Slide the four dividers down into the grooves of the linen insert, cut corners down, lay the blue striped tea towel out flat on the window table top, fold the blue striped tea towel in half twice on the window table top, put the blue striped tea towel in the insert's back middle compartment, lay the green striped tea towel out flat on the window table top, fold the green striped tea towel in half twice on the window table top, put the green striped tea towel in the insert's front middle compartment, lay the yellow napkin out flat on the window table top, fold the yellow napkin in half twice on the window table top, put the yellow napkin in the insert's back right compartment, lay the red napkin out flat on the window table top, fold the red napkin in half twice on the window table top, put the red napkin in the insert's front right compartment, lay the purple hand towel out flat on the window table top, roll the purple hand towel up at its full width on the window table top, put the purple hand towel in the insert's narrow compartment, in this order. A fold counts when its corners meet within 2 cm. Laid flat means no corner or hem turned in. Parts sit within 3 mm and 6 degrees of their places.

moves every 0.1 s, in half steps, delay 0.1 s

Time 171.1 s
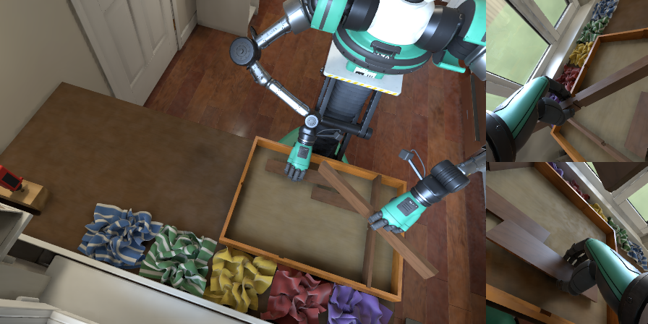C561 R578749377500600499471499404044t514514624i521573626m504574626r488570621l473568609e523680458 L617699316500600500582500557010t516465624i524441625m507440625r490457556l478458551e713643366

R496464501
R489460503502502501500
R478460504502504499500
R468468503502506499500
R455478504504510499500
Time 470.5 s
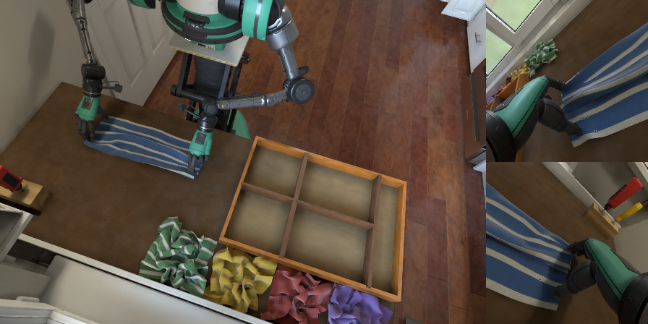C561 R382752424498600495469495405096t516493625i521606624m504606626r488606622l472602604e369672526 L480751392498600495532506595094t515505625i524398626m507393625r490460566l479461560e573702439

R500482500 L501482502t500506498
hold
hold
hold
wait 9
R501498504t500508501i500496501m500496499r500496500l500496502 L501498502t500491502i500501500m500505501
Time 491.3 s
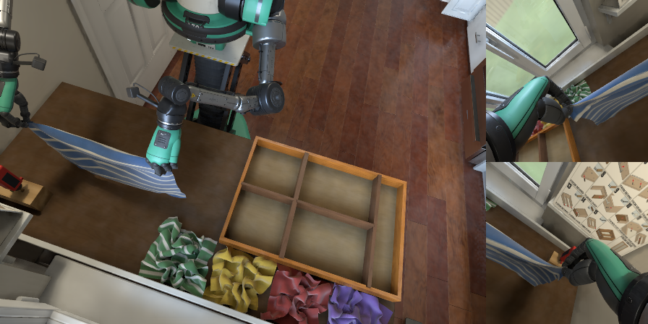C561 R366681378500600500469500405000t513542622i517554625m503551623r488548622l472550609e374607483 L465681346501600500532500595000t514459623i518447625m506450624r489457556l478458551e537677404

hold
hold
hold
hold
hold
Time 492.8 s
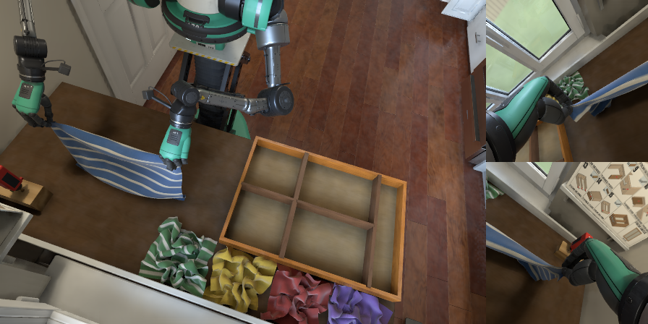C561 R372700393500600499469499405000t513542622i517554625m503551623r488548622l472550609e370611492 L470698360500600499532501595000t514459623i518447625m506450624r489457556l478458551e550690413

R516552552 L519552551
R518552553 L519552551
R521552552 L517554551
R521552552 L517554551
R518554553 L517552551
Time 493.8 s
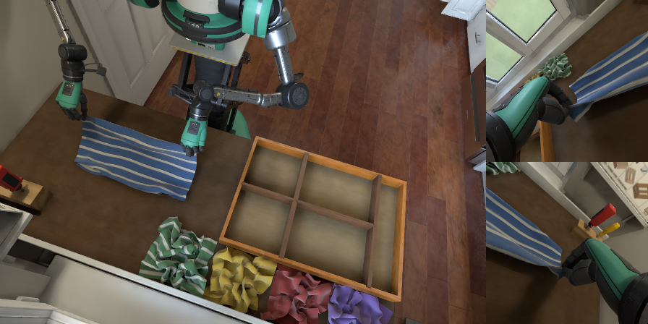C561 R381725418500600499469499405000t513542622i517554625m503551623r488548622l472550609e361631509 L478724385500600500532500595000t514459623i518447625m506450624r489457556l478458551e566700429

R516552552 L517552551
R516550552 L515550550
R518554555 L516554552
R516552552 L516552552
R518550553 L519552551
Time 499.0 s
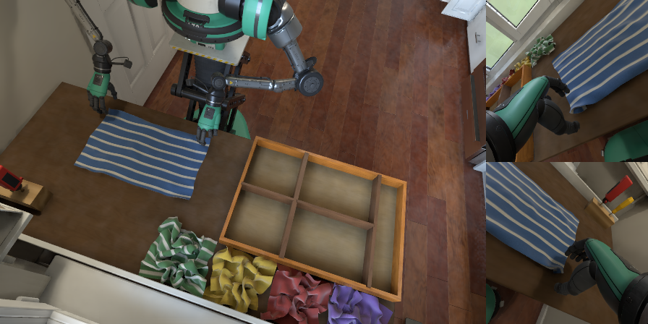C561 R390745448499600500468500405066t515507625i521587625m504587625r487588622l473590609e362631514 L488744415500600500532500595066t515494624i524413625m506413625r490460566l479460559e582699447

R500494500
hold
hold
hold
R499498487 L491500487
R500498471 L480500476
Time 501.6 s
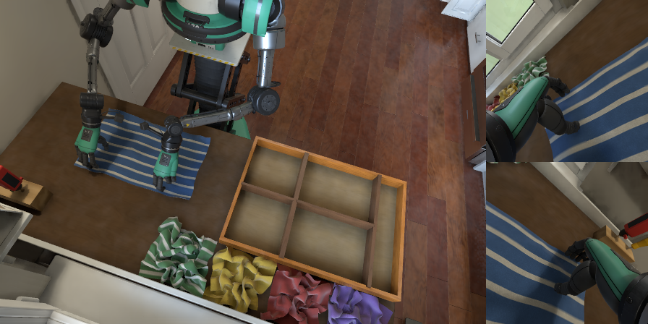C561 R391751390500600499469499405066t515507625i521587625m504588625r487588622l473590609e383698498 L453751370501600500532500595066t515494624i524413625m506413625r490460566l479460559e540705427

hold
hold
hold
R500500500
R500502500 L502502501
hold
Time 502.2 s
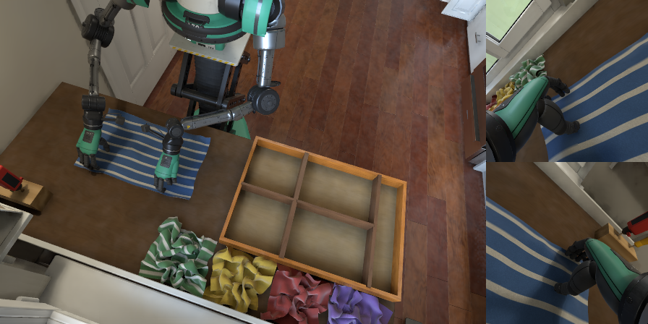C561 R391754390500600499469499405066t515507625i521587625m504588625r487588622l473590609e384699498 L453754370500600499532501595066t515494624i524413625m506413625r490460566l479460559e540705428

R500502500 L500504500
R501504498 L499504498
R498504493 L498504493
R496504486 L496504486
R493504479 L493504479
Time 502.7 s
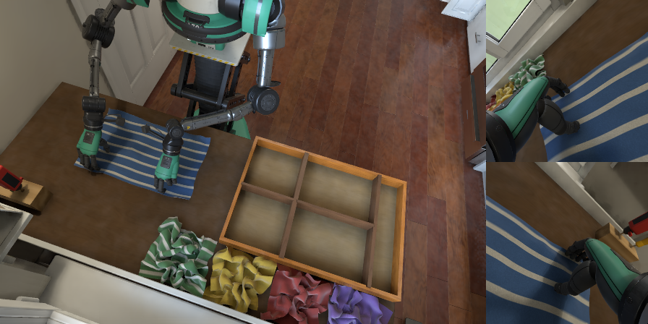C561 R391755390500600499469499405066t515507625i521587625m504588625r487588622l473590609e384699498 L453755370500600499532501595066t515494624i524413625m506413625r490460566l479460559e540705428

R493504475 L493502475
R491504473 L491504473
R491504473 L491504473
R491504473 L491504473m500498501
R491502473t500499499m501500500r500499500 L494502471t500500501
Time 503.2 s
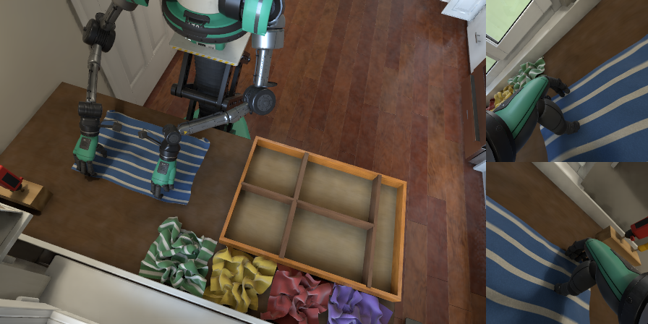C561 R389755383500600499469499405067t515505625i521587625m504587625r487588622l473590609e386700490 L451755363500600499532501595065t515494624i524413625m506414625r490460566l479460559e535703425

R489504472t500504500i500498500m500499500r500494500l500494500 L492504471i500499501
R491504474t501508500i500495500m500498500r500493500 L491504474i500499500m500497501
R493502481t501506500i500496500m500498500r500494500l499495500 L495504482t500499500
R495504488m500498500r500496500l499497500 L498504487t500501500i500499500m500499501
R498504493i500498500m500497500r500496500l500496500 Lt500496500i500502500m500503500r500500499l500500499
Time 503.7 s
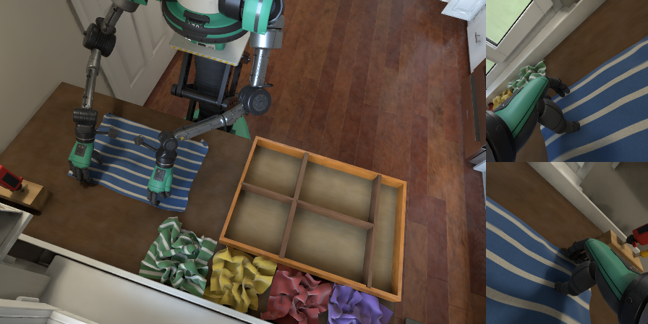C561 R387755377500600499469499405059t515510624i521583625m504584625r487581622l473584609e388699486 L449755357500600499532501595066t515494625i524413625m506413625r490460566l479460559e531701423

Rt500502500l500496500 Lt500493500i500503500m500504500r500500497l500500497
Rr500497500 Lt500494500
Ri500499500l500498500 L500504500i500502500m500503500r500500497l500500498
Rm500499500 Li500502500m500503500r500500497l500500498
Lt500499500r500499498
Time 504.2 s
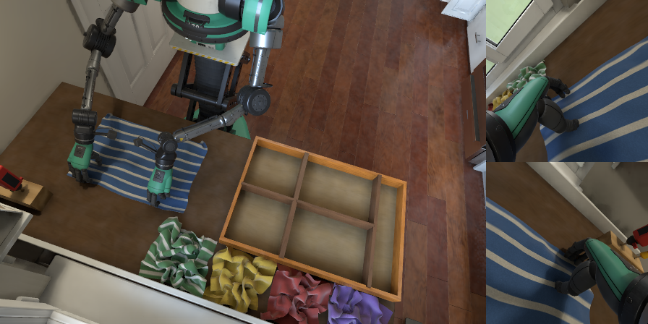C561 R386756376500600499469499405056t515510624i521581625m504582625r487576622l472579609e388699485 L448755356500600499532501595059t515490625i524415625m506417625r490460563l479460557e531701423

Lr500499500
Rr500499500 Li500501500l500500501
Rl500499500 Lr500500502l500500502
R499504498t500501500 L499504498
R496502493 L496504493
R492502485 L492504485r500500501l500500501
R488504482m500499501 L489504480
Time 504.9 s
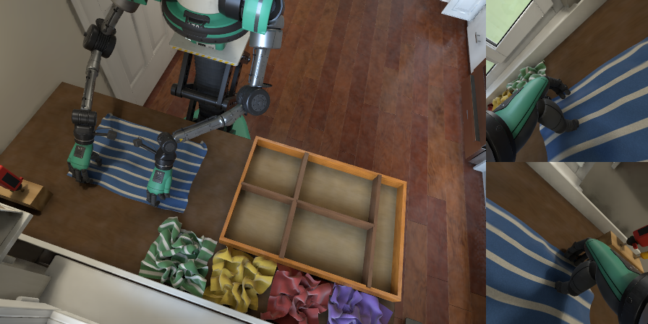C561 R386755376500600499469499405056t515510624i521580625m504581625r488575622l473577609e388699484 L448755356500600499532501595056t515490625i524417625m506420625r490459563l478460557e530701423

R487504480 L489504480r500500501
R487504480t500502500 L489504480l501500501
R490504483i500499500r500499500l500499500 L490504483
R493504488m500501500 L493504488
Rt500502500 Lr500500501
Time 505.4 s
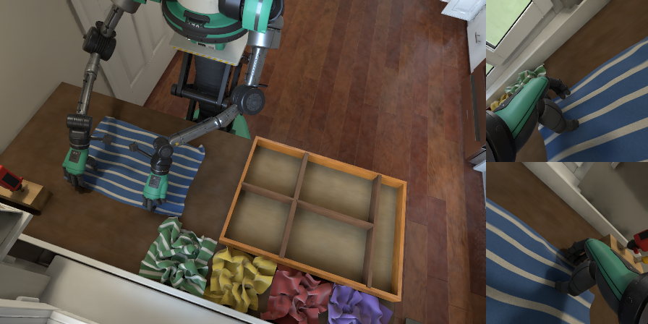C561 R383755371500600499469499405054t515510624i521580625m504578625r488575622l473577609e389698479 L445755351500600499532501595056t515490625i524418625m506420625r490459564l479460558e525698421

Rm500501500 L499504496
hold
Rt500502500
R498502499r500499500
R495504496l500499500 L497504497
R491504493t500502500 L494504492
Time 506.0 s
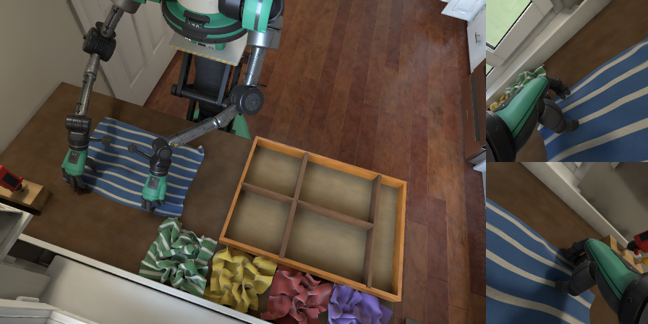C561 R383755370500600499469499405053t515511624i521579625m504578625r488574622l473576609e389698479 L445755350500600499532501595056t515490625i524418625m506420625r490459565l479460559e524698420

R487504488 L489504488
R483504485 L483504485
R482504482 L482504482
R482504484 L482504482
R485504487 L485504487
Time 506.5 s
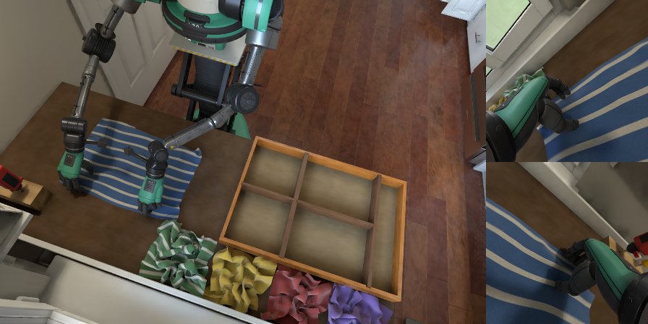C561 R380756367500600499469499405052t515511624i521579625m504578625r488574622l473576609e390697475 L442755347500600499532501595056t515490625i524418625m506420625r490459565l479460559e519695419

R488504490 L490504491
L495504495
hold
hold
hold
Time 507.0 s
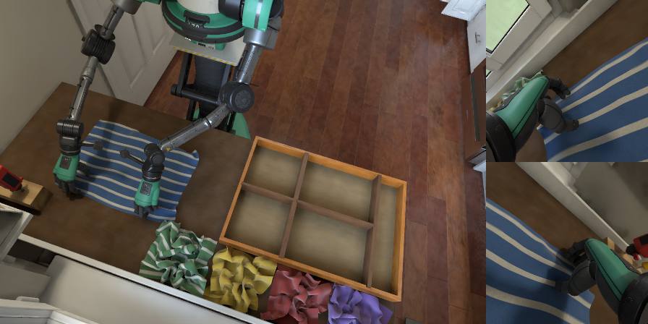C561 R378756365500600499469499405052t515511624i521579625m504578625r488574622l473576609e390696473 L440755345500600499532501595056t515490625i524418625m506420625r490459565l479460559e516693419

R498492499 L500492500
R498480499t499500500i500502500m500502500r500503500l500502501 L500480500t500501500i500498500m500498500
R499462504499500502500t500496500i500506500m500507500r500510500l500508501 L504466501t500504500i500496500m500494500l500501501
R499454512t500493500i500509500m500510500r500513500l500514500 L511458505t500506500i500494500m500492500r500500501
R493464533t500493500i500508500r500512500l500509499 L528466520i500495500m500493500
R487480552t500496500 L542482535
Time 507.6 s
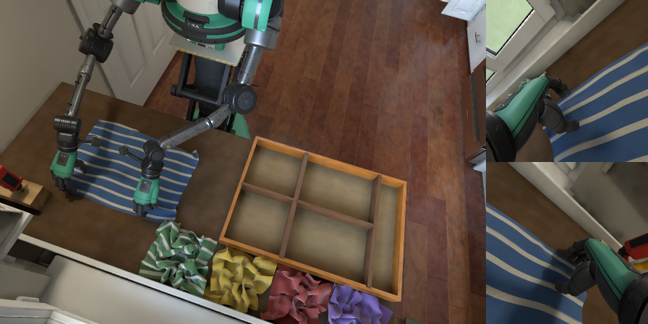C561 R377749366499600499469498405062t515508624i521585625m504585625r488583622l473585610e388695475 L440749346500600499532501595064t515493625i524414625m506414625r490459566l479461559e519693418

R483494566l500502500 L553496542
R483500568l500501500 L555500541
R481502565 L555500541
R480502563l500502500 L556500543
R480500565 L554500544e567514519
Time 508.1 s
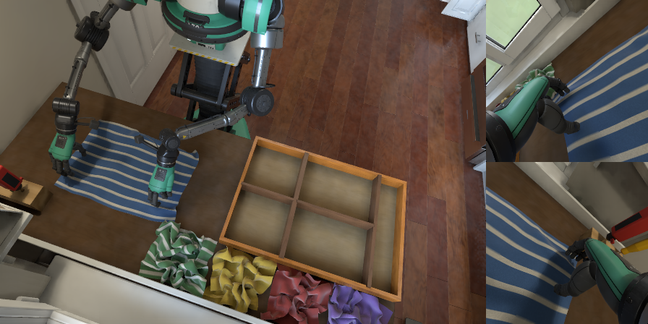C561 R373747382499600498469498405070t515504624i521589625m504589625r488589622l473590609e381695491 L453747355500600499532501595069t515495625i524411625m506411625r490459566l479461560e535701422

R481502565 L551502541
R483506553 L542508535
R489514540 L533516524
R493520523 L517520513
R497520510 L507520504
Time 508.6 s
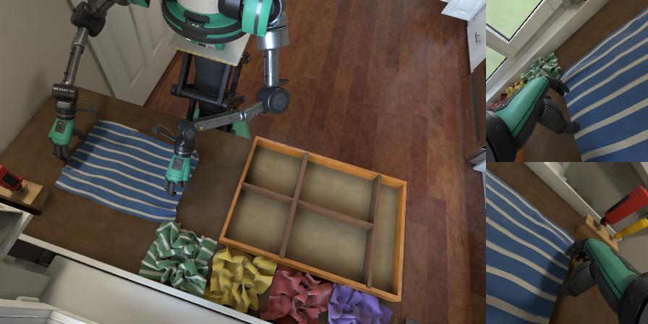C561 R369748396499600498469498405070t515504624i521589625m504589625r488589622l473590609e376691505 L465748365500600499532501595069t515495625i524411625m506411625r490459566l479461560e549704427

R498514501 L500512500
hold
hold
hold
hold
hold
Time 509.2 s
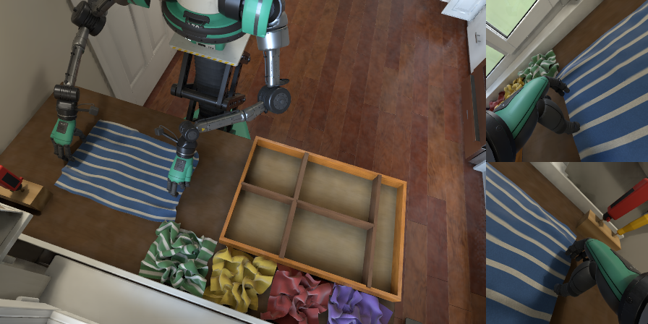C561 R368751397499600499469499405070t515504624i521589625m504589625r488589622l473590609e376691506 L465751365500600499532501595069t515495625i524411625m506411625r490459566l479461560e550704428

R501506502500502500500 L501506502
R503512505 L501514504499502502500
R504518507 L501518504
R503518505501500498500 L501514502
R501512504
R499504502 L500502500
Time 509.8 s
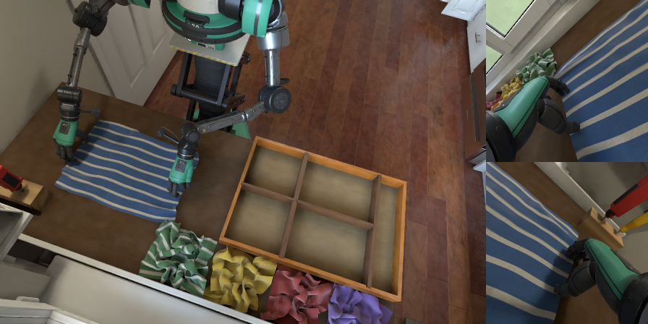C561 R369754398499600499468499405070t515504624i521589625m504589625r488589622l473590609e377692506 L466754366500600499533501595069t515495625i524411625m506411625r490459566l479461560e550705429

hold
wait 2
R500502500 L500502500
R500506500 L500504500
R500506500 L502506501
R500506500 L502506501
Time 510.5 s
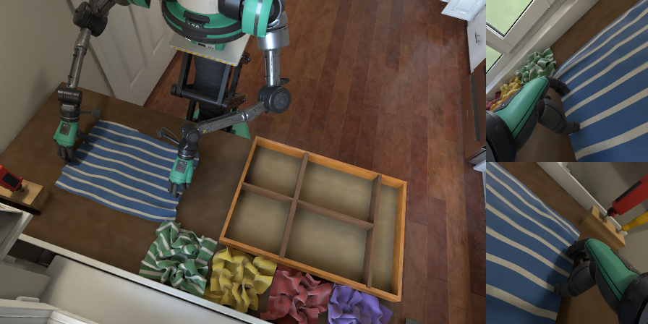C561 R369756399500600499468499405070t515504624i521589625m504589625r488589622l473590609e377693506 L466754366499600499533501595069t515495625i524411625m506411625r490459566l479461560e550705429

Rm500501501
L500504500
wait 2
Rt500506500i500495500m500495500r500496500l500496500 Lt500496500i500505500m500505500
R501508502 L500506500
Rt500506500i500495500m500495500r500496500l499498500 Li500505500m500505500
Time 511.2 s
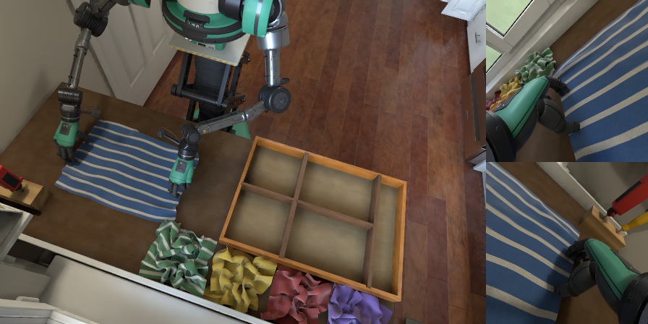C561 R369755398499600499468499405069t515504624i521588625m504588625r488589622l473588609e378693506 L466755366499600499533501595068t515495625i524412625m506411625r490459566l479461560e550705429

Rt500506500i500495500m500495500r500496500l499502499 Lt500496500i500505500m500505500
Ri500495500m500495500r500495500l499503498 L500508500i500505500m500505500
Rt500506500i500495500m500495500r500495500l499504498 Lt501496500i500505500m500505500
Rt501506500i500495500m500495500r500495500l499508498 Lt501495500i500505500m500505500
Rt501506500i500495500m500496500r500495500 Li500505500m500505500
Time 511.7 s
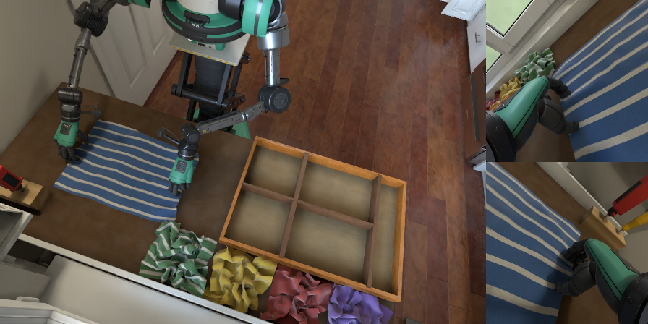C561 R369756399500600499468499405055t514510624i521579625m504580625r488580622l474583611e378693506 L466755366499600499533501595058t514493624i524421625m506419625r490459566l479461560e550705429

Rt501506500i500495500m500496500r500495500 Lt501495500i500505500m500504500
Ri500495500m500496500r500494499 Lt501494500i500505500m500504500
Rt500505500i500495500m500496500r500494499 Li500505500m500504500
Rt500505501i500495500m500496501r500495500 Lt501494500i500505500m500504500
Ri500495500m500496501r500496500 Lt500494500i500505500m500504500
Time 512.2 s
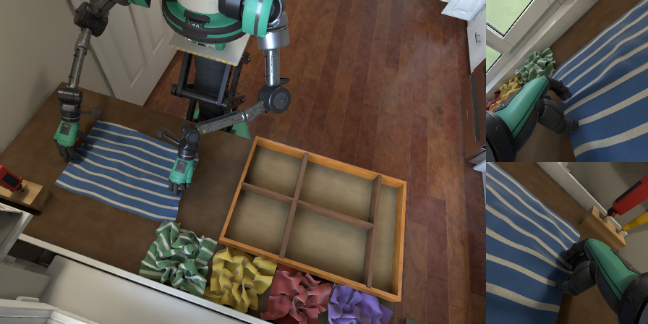C561 R369755399500600499468499405045t515514624i521574625m504574625r488572621l473590609e378693506 L466755366499600499533501595049t515490624i524427625m506426625r490459566l479461560e550705429

Rt500505500i500495500m500495500r500495500 Lt500494500i500506500m500504500
Rt500505500i500495500m500495500r500495500 Lt500494500i500506500m500504500
R498508499t500506500i500495500m500495500r500495500 Lt501494500i500506500m500504500
Rt500506500i500494500m500495500r500495500 Lt501494500i500506499m500504500
Rt500506500i500494500m500495500r500495500 Lt501494500i500506499m500504500
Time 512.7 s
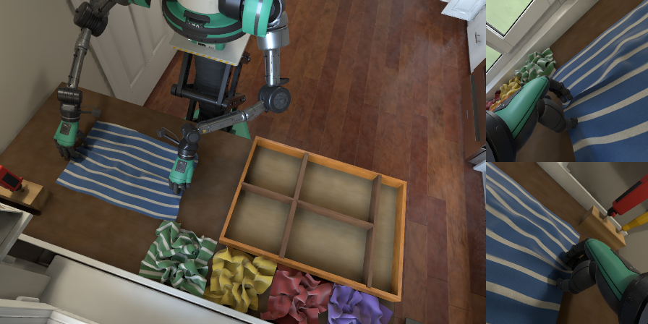C561 R369755399500600499468499405034t515517625i521565626m504566625r488564622l473590609e378693506 L465755366499600499533502595035t514484624i524435626m506433625r490459566l479461560e550705429

Rt500507500i500494500m500495500r500495500 Lt501494500i499505500m500504500
Rt501507500i500494500m500495500r500495500 Lt501494500i499504500m500504500
Rt501508500i500494500m500495500r500495500 Lt500493500i500504500m500504500
Rt501508500i500493500m500495500r500495500 Lt500493500i500505500m500504500
Rt500509499i500493499m500495500r500495500 Lt501492500i500505500m500504500
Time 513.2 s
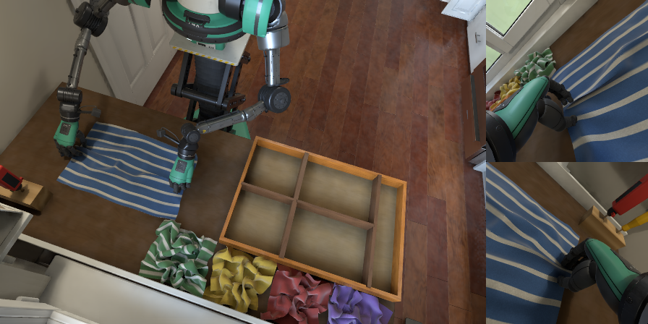C561 R369755399500600499468499405021t515522625i521557626m504559625r488557622l472590609e378693506 L466755366499600499533501595026t514481625i524441625m506438625r490459566l479461560e550705429

Rt500509499i500493499m500495500r500495500 Lt501492500i500505500m500505500
Ri500494499m500495500r500495500 L502508499t501492500i500506500m500505500
Rt500506500m500495500r500495500 Lt501491500i500506500m500505500
Rt500505500m500495500 Lt500491500i500506499m500505500
Rt500506500m500495500 Lt500491499m500505500
